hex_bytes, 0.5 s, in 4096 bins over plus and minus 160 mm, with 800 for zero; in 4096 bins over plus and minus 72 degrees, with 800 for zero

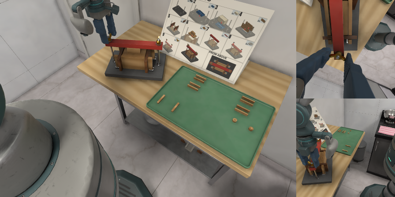R -202 447 655, 0 100 -1, -45 0 -89, 42. Camera 1412, -4 80 60, 100 5 0

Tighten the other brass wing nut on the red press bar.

7817D78037FF7FFB249A5
